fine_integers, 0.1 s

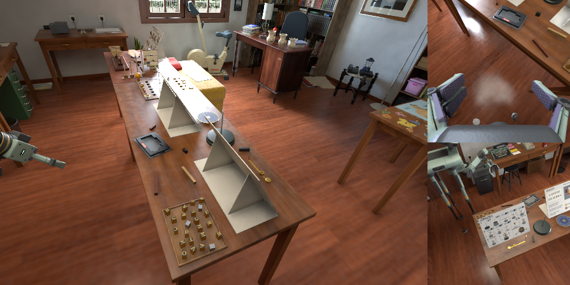R 533 -243 230, 39 -41 -82, -72 -70 0, 120. Base. Camera -175 -473 746, 71 -37 -60, -42 -90 6
53309,-24279,23031,25717,-10886,8031,11994,0,0,0

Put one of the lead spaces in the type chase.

53274,-24253,23067,25701,-10883,8042,11997,238,98,-72
